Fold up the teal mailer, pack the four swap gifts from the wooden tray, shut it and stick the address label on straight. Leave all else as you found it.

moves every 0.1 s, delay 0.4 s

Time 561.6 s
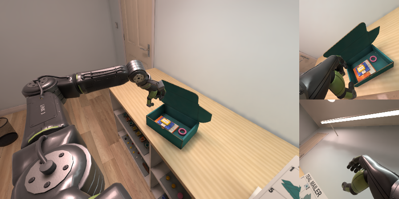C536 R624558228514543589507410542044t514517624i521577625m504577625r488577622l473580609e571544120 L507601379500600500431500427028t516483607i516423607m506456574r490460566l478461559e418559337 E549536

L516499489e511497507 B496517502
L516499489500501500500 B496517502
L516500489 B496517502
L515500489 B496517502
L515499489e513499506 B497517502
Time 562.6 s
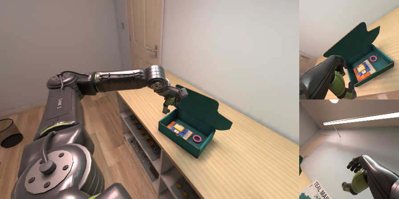C536 R624558228514543589507410542044t514517624i521577625m504577625r488577622l473580609e571544120 L524601368500600500430499428028t516483607i516423607m506456574r490460566l478461559e431559344 E549536

L515499490 B496517502
L515499489 B496517502
L515499489501501500500 B496517502
L515499489 B496517502
L515499489e516495504 B496517502
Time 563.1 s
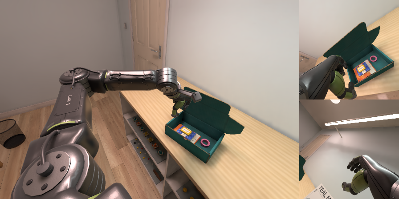C536 R624558228514543589507410542044t514517624i521577625m504577625r488577622l473580609e571544120 L533601362499600500430499429028t516483607i516423607m506456574r490460566l478461559e439557348 E549536

L514499489 B496516502
L514499489 B497516502
L514499489 B497516502
L514499490500501499500 B496516502
L514499490 B496516502
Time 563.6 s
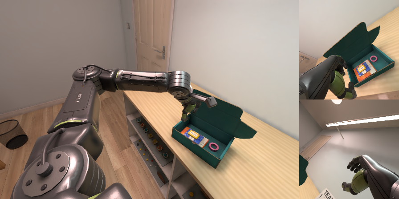C536 R624558228514543589507410542044t514517624i521577625m504577625r488577622l473580609e570544120 L542601356499600500429500430028t516483607i516423607m506456574r490460566l478461559e448555350 E549536

L513499489 B496516502
L512499490 B497516502
L513499490 B497516502
L513499490500501500500 B497515502
L512499490 B496515502
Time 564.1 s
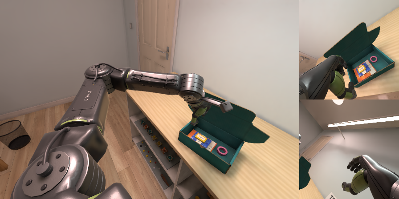C536 R624558228514543589507410542044t514517624i521577625m504577625r488577622l473580609e570544120 L550601350500600500428500430028t516483607i516423607m506456574r490460566l478461559e457554352 E549536

L512499490 B496515502
L512499490e517496499 B497514502
L511499491 B497514502
L512499491 B497514502
L511499491 B497514501
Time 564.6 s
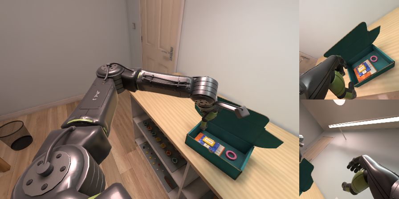C536 R624558228514543589507410542044t514517624i521577625m504577625r488577622l473580609e570544120 L557601345500600500428500431028t516483607i516423607m506456574r490460566l478461559e466554352 E549536

L511499491 B497513501
L510499491500501500500 B497513502
L510499491 B497513502
L510499492 B497512501
L509499493 B497512501
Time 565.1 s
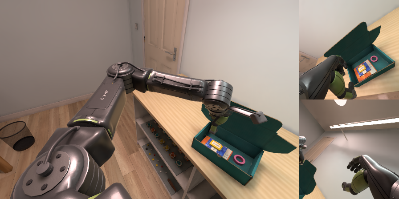C536 R624558228514543589507410542044t514517624i521577625m504577625r488577622l473580609e569544121 L564601340500600500428500431028t516483607i516423607m506456574r490460566l478461559e474553352 E549536

L509499492 B497512502
L509499492 B498512502
L508499493e511496497 B498511501
L508499493 B497511501
L508499493 B497510501
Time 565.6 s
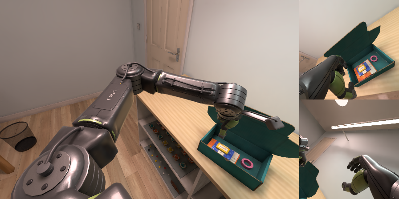C536 R624558228514543589507410542044t514517624i521577625m504577625r488577622l473580609e569544121 L570601336500600500427500432028t516483607i516423607m506456574r490460566l478461559e482553351 E549536

L507499493500501499500 B498510501
L507498494 B498510501
L508499494 B498509502
L507499495 B498509501
L506499494 B498509501
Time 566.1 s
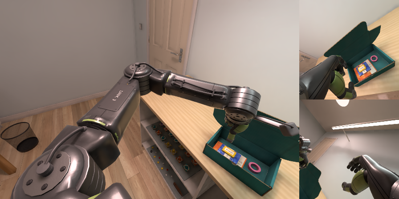C536 R624559228514543589507410542044t515517624i521577625m504577625r488577622l473580609e570544120 L576602331500600500427500432028t516483607i516423607m506456574r490460566l478461559e489552349 E549536

L505499494 B498508501
L505499495 B498507501
L505499495 B498507501
L505499496 B499507501
L504499496 B499507501
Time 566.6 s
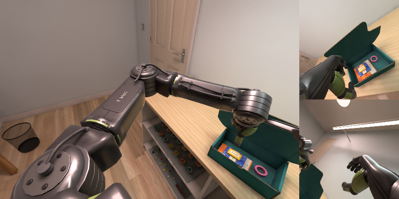C536 R624559228514543589507410542044t514517624i521577625m504577625r488577622l473580609e569544121 L580601328500600500427500432028t516483607i516423607m506456574r490460566l478461559e493552347 E549536

L504500496 B499506501
L503499497 B499505501
L503499496500501500500 B499505500
L503499496 B499505500
L502499497 B499504500
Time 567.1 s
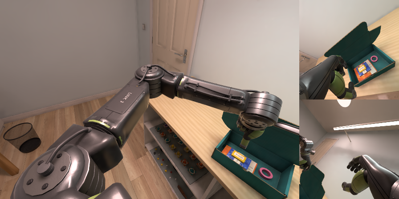C536 R624559228514543589507410542044t514517624i521577625m504577625r488577622l473580609e569544120 L584601325500600500427500432028t516483607i516423607m506456574r490460566l478461559e497553346 E549536

L502499498 B499504501
L502499498 B499504501
L501499499
L500499499 B499502500
L501499498 B499502500
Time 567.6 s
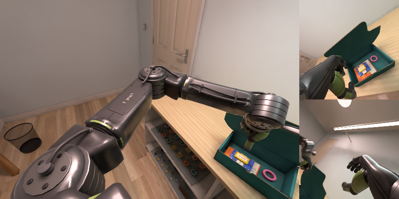C536 R624558228514543589507410542044t514517624i521577625m504577625r488577622l473580609e569544121 L586601324500600500426500433028t516483607i516423607m506456574r490460566l478461559e500553344 E549536

B500502500
hold
L499499500
hold
hold
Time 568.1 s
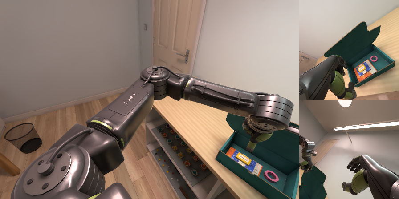C536 R624559228514543589507410542044t514517624i521577625m504577625r488577622l473580609e569544121 L588602323500600500426500433028t516483607i516423607m506456574r490460566l478461559e501553344 E549536

hold
hold
hold
E499500
E487501
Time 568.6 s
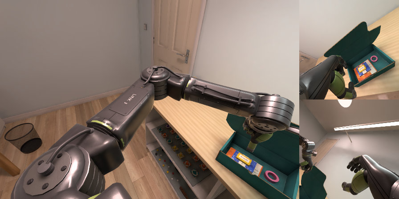C536 R624559228514543589507410542044t514517624i521577625m504577625r488577622l473580609e569544121 L588602322500600500426500433028t516483607i516423607m506456574r490460566l478461559e501553344 E549536

E460505
E427509
E396512
E377514
E373515
E386514
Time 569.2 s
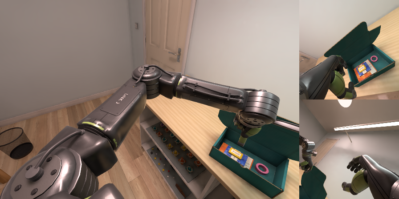C536 R623558240506543590503410543044t514517624i521577625m504577625r488577622l473580609e579544128 L579601331500600500433500426028t516483607i516423607m506456574r490460566l478461559e491553344 E543536

E413511
E448506
hold
hold
hold
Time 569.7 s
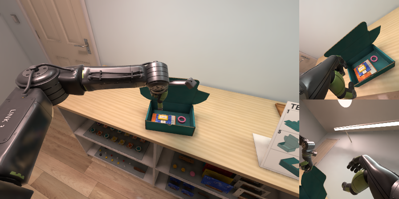C541 R593557312451543576477410536044t514517624i521577625m504577625r488577622l473580609e623543196 L504600359500600500489500401028t516483607i516423607m506456574r490460566l478461559e425551318 E507540

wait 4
Rt500496501i500505502m500502501r500498499
Rt500487502i501515502m501510502r500484493l500494500
Rt501478500i502520500m502520501r501467474l504473490
Rt501477498i502519498m502525499r502467456l506459469
Rt501483497i502515497m502519498r501482455l505469455
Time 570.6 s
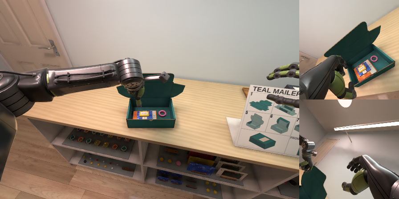C542 R582556324442543569473410533045t514517624i521577625m504577625r488577622l473580609e626542212 L487599359500600500502500400028t516483607i516423607m506456574r490460566l478461559e414551308 E500541

Rt500491498r501496473l501488464
Rr501500489l500500482
Ri500501500m500501500r500500497l501500496
Rr500500498l501500498
Rl501500498
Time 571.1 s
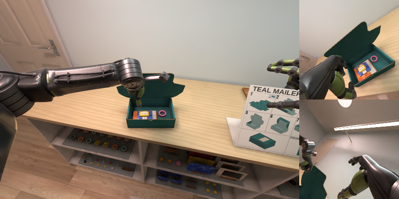C542 R582556324442543569473410533096t515491624i523602625m506603626r489540578l478539579e626542212 L487599359500600500502500400028t516483607i516423607m506456574r490460566l478461559e414551308 E500541

hold
R499499500
R498501504499501500500l500501499
R496504510497502500500
R494507518495502500500
R492510525494503500500
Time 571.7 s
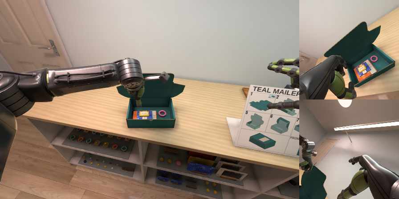C542 R582556324442543569473410533096t515488623i524606624m506606625r490540566l479538560e626542212 L487599359500600500502500400028t516483607i516423607m506456574r490460566l478461559e414551308 E500541

R490513531492505501500
R487515535491506501500
R485516537489507501500
R483517539488508502500
R480518538488509503500
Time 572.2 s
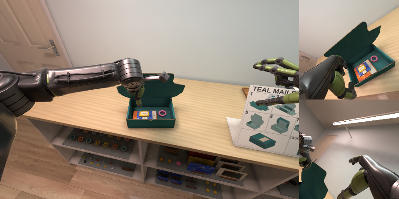C542 R579561334445548568475413541096t515488623i524606624m506606625r490540566l479539559e629546219 L487599359500600500502500400028t516483607i516423607m506456574r490460566l478461559e414551308 E500541

R478518537487509503500
R477517535486510503500
R476516530486509503500
R476517525486509504500
R476515520487509504500e483527537
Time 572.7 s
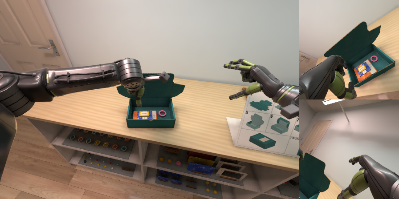C542 R571572355451561563486423563096t515488623i524606624m506606625r490540566l479539559e631559239 L487599359500600500502500400028t516483607i516423607m506456574r490460566l478461559e414551308 E500541

R478515516487508503500
R480513511488506503500e482522528
R482510507490505503500
R485509504492504502500e486515518
R489505502494503501500
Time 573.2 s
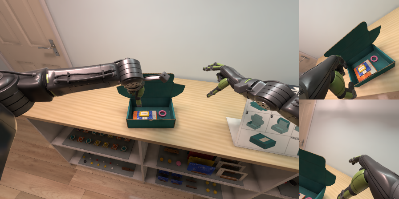C542 R558583369455573552503443582096t515488623i524606624m506606625r490540566l479539559e625573261 L487599359500600500502500400028t516483607i516423607m506456574r490460566l478461559e414551308 E500541

R493503500
R497499499499501500500
R498499499
hold
hold
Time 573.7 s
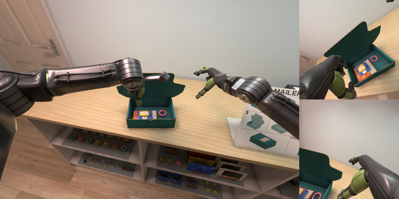C542 R551588372456579543511457590096t515488623i524606624m506606625r490540566l479539559e617582272 L487599359500600500502500400028t516483607i516423607m506456574r490460566l478461559e414550308 E500541

hold
Lt501501503i500497505m500500503
Lt502508512i501489514m499496521
Lt501518516i503479516m498475543
Lt499525512i505477510m499451544
Lt498521505i506484503m501443528
Lt499510500i505494500m502467508
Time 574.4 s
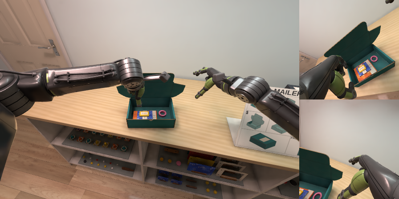C542 R551588373456579543512458590096t515488623i524606624m506606625r490540566l479539559e617582273 L487599359500600500502500400029t516483607i516423609m506456575r490460566l478461559e414550308 E500541

Lt499504499i503498500m501482500
hold
Lm500495500
Rt500504501i500496501m500496500 L499497499t500495501i500506501m500505500
Rt500508503i500498501m500497501 L502485500504500500500t500492501i500508501m500505500
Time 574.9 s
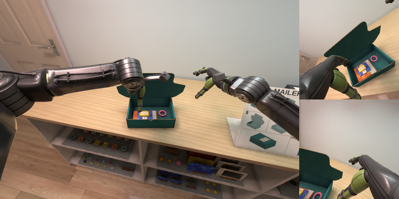C542 R551588372456579543512458590096t515488623i524606624m506606625r490540566l479539559e617582273 L487599359500600500502500400096t516511623i522395624m506401626r490460566l478461559e414550308 E500541

Rt500507501i500496501m500496500 L506472501509501500500t500488501i500511501m500509500
Rt500505500i500494500m500495500 L508466502512501500500t500488500i500512500m500512500
Ri500495500m500491500 L508468503512501500500m500512500
Rt500502500i500496500m500495500 L508474504511501500500t500487500i500511500m500512500e506487500
Rt500506500i500495500m500492500 L507479505511500500500t500492500i500512500m500512500
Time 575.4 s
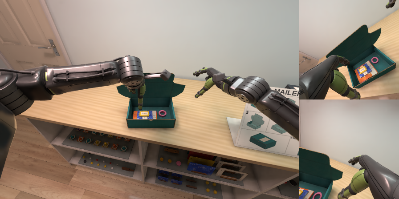C542 R551588372456579543512458590096t515493624i524603625m506603626r490540566l479539559e617582273 L488595359500600504502504400090t515505624i523401625m506399625r490460566l478461559e415549308 E500541

Rt500507499m500495500 L507483507512500500500t500493500i500505500m500506500
Rt500493499i500492500m500491500 L508488508511500500500t500496500i500505500m500505500
Ri500491500m500495500 L508489509511500500500t500496500i500504500m500505500
Ri500492500m500491500 L507490511511500500500t500496500i500505500
Rm500495500 L506491512511500500500t500496500m501504500
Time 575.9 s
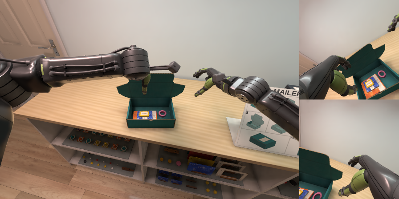C542 R551588373456579543512458590081t515499626i524595626m506595625r490540566l479539559e617582273 L492582363500597524500524403058t515490624i523417625m506416625r490460566l478461559e417543308 E500541

Ri500492500m500491500 L506493513511500500500t500496500i500503500m501504500
Rt500506501i500498500m500499500 L507495515511500499500t500496500m500503500
Rt500517502i500494499m500495498r500500498l500500498 L507497515511500499500t500495499i500504499m500503499r500499500
Rt500508500i500495500m500495500r501500500l500499500 L504498510507500500500t500498500i500501500m499500500
Rt500507499m500495500r500500501l500500501 Lt500495500i500503500m500503500
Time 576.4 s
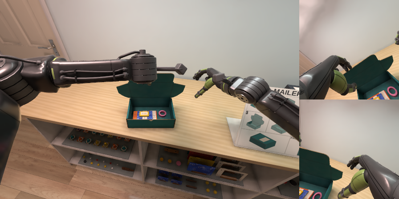C542 R551588373456579543512458590076t515492624i524584626m506582625r490540566l479539559e617582273 L497575370499589545500545411044t515483624i523424625m506424625r490460566l478461559e421542309 E500541

Rt500504499r500500501 Lt500501501i500499501m500499501
Rt500508499 Li500499500
R499499498t500510500
Rt500511500 Lt500501500
Rt500511499i500494499m500494499r500500499l501500499 L499500499
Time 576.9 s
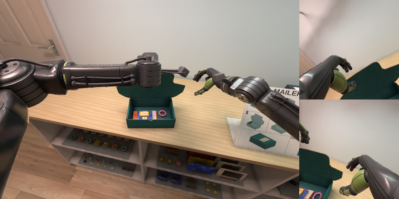C542 R551588372456579543512458590055t515505625i524575626m506575625r490540566l478539560e616582273 L500574376500583556500556417034t515477624i523428625m506428625r490460566l478461559e425544310 E500541

Rt500503500i500500499m500500501r500501500 L498500499
Rt500501500i500501500m500501500r500500501
Rr500500501
hold
hold
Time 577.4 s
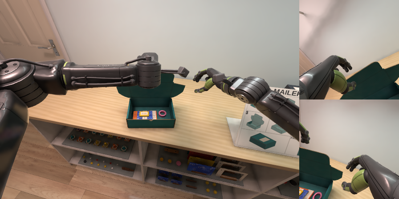C542 R551588372456579543512458590040t515518625i524574625m506573625r490540566l479539560e617582273 L500574376500583556500556417038t515480625i523427625m506427626r490460566l478461559e425544310 E500541

L498505503t500496499i500501500m500502499e501501500
L498511508t500491499i500503500m500504499r500500499l501500499
L498514510t500496500i500501500m500502500r500500501l501500500
L498514510t501491498i500505499m500505499r500500498l500500499
L499515509t500499500i500502500m500501500r500500501l500500501
L499513508t500491498i500505499m500505499r500500498l500500499
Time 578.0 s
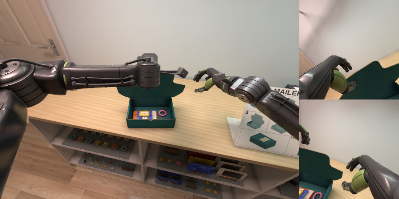C542 R551588372456579543512458590040t515519625i524575625m506574625r490540566l479539559e617582273 L500576378499583556500556417035t515478624i523427625m506428625r490460566l478461559e425544310 E500541

L499508504t499501500i500499500m500501500r500500501l500500501
Lt499505501i500500501m500500501
L498498499i500499501
Lt500499501i500504500m500504500
Li500506500m500505500
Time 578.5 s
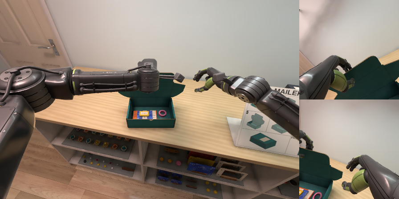C542 R551588372456579543512458590040t515519625i524575625m506574625r490540566l479539559e617582273 L500584383500583556500556417020t515468623i523432625m506433624r490460565l479461559e426549311 E500541

Lt500495500m500505500
Lt500496500i500505500m500505500
Lt500496500i500505500
Lt500498499i500502499m500502499
Lt501489497i499506498m500505498r500500498l500500498
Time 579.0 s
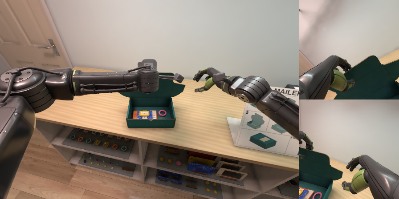C542 R551588372456579543512458590040t515519625i524575625m506574625r490540566l479539559e617582273 L499584384500583556500556417021t515471624i524434625m506436625r490460566l479461560e426550311 E500541

Lt500497499i500502499m500502499r500501500l501500500
Lt501492498i499505499m500504499r500500498l501500498
Lt501489496i499506498m500506498r500500497l501500497
Lt499502502i501501501m500502501r500500501l500500501
Lt500502501i500498501m500500501
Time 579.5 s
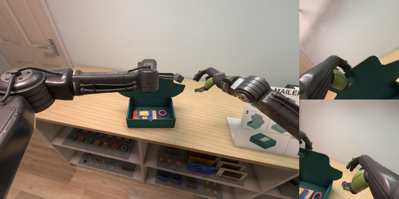C542 R551588372456579543512458590040t515519625i524575625m506574625r490540566l479539559e617582273 L499584384500583556500556417008t515464623i523441625m506441624r490460565l478461559e426550311 E500541

Lt501490496i499504498m499505497r500499500l500500501
Lt503477489i498510495m499510494r500500497l500500497
Lt503476488i498511495m499511494r500500497l501500497
Lt503476489i498512496m499512494r500500497l501500497
Lt503477489r500500497l501499498
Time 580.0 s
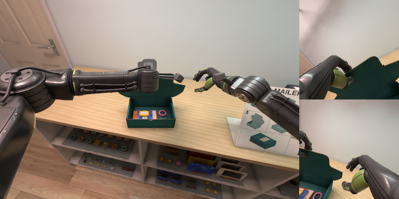C542 R551588372456579543512458590040t515519625i524575625m506574625r490540566l479539559e617582273 L499584384500583556500556417002t515461623i523444625m506444625r490460566l479461559e426550311 E500541

Li498512495m500513494l500500498
Lt503476488i498513494m500514493r500500497l500500498
L499498500501499500500
L499496505502499500500r500499498l500499498
L500494511503500500500e506498501
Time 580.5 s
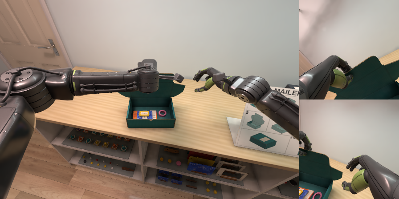C542 R551588372456579543512458590040t515519625i524575625m506574625r490540566l479539559e617582273 L499584384500583556500556417000t515457622i523445624m505445624r490460561l479460555e426550311 E500541

L499494515503500500500
L499494515504500500500r499499499l500499499
L498495516505500500500
L498496516506500500500
L498496516506500500500r500499499
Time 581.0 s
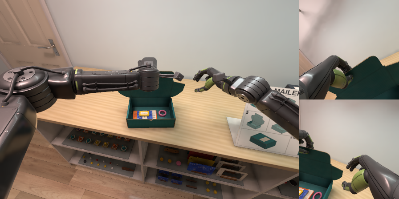C542 R551588372456579543512458590040t515519625i524575625m506574625r490540566l479539559e617582273 L500583387499581558501558419000t515458622i523446624m505445624r491459558l479459552e427550311 E500541

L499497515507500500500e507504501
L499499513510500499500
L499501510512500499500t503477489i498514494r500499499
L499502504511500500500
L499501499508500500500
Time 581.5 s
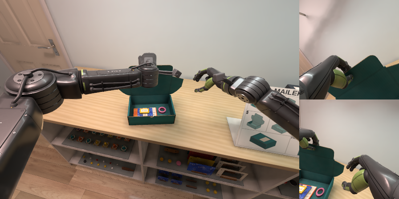C542 R551588372456579543512458590040t515519625i524575625m506574625r490540566l479539559e617582273 L499581397499576565501565424000t515457622i523445624m505445625r490458557l478459551e430551312 E500541

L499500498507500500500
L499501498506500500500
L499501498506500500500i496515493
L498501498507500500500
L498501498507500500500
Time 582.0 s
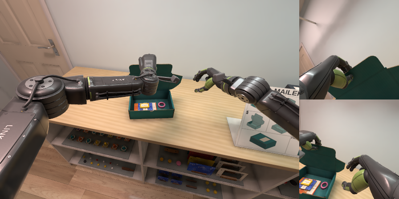C542 R551588372456579543512458590040t515519625i524575625m506574625r490540566l479539559e617582273 L499582401499564577501577436000t515457622i524445625m505445625r490457556l478459551e432556312 E500541

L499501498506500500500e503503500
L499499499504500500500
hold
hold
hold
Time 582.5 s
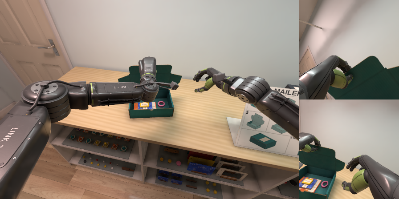C542 R551588372456579543512458590040t515519625i524575625m506574625r490540566l479539559e617582273 L499583401499555584501584445000t515457622i523444625m505445625r490457556l478459551e432560312 E500541

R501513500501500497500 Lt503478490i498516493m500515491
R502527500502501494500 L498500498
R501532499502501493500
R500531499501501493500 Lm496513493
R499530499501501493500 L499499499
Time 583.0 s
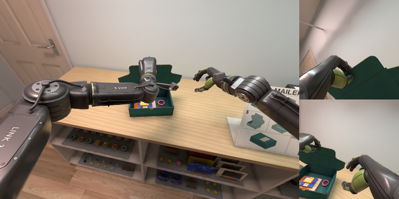C542 R551588372456579543512458590040t515519625i524575625m506574625r490540566l479539559e617582273 L499583402499553585501585447000t515457622i523444625m505445625r490457556l478459551e433559313 E500541

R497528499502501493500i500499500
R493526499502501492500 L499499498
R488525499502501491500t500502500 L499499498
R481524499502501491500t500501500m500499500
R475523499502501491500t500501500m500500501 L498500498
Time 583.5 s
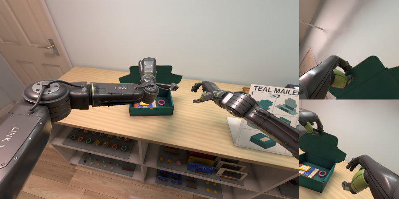C542 R552606373468583546507454588040t515519625i524575625m506574625r490540566l479539559e615588271 L499583402499553585501585447000t517458622i526445625m508445625r490457556l478459551e433559313 E500541

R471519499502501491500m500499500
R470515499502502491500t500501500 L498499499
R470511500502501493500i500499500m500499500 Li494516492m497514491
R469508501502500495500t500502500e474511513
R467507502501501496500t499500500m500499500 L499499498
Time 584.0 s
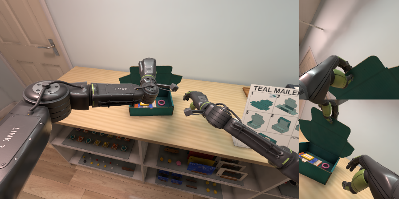C542 R543620373482585549501450587039t515520625i524574625m506574625r490540566l479539559e607599273 L499584401499553585501585447000t517457622i526445625m508445625r490457556l478459551e433560313 E500541

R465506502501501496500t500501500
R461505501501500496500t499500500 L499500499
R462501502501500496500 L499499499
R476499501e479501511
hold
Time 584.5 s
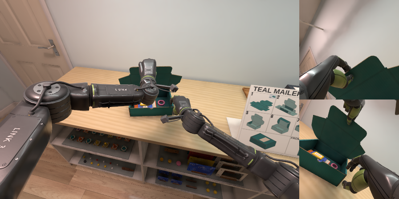C542 R527627374493585552497448585036t515521625i524573625m506573625r490540566l479539559e593608280 L499585401499553585500585447000t516458622i521445624m509446625r490457556l478459551e433560313 E500541

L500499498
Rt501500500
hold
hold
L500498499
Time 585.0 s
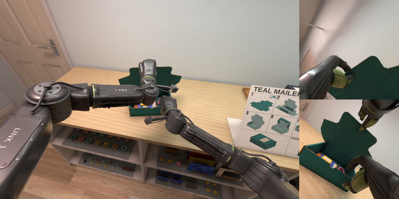C542 R515628375497585553494447585036t514522625i524573625m506573625r490540566l479539559e581611285 L499585401499553585501585447000t516458622i521445624m509446625r490457556l478459551e434561312 E500541

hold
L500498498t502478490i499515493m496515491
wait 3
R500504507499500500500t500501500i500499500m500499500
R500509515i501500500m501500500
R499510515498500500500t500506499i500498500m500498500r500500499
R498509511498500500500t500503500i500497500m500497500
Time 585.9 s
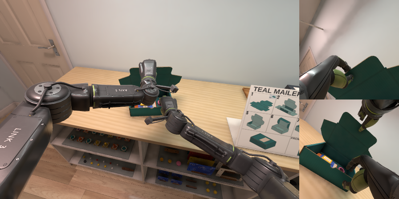C542 R515628375496585553494447585036t515522625i524573625m506573625r490540566l479539559e581611285 L500585401499553585501585447000t516458623i521445624m509446625r490457556l478459551e434561313 E500541

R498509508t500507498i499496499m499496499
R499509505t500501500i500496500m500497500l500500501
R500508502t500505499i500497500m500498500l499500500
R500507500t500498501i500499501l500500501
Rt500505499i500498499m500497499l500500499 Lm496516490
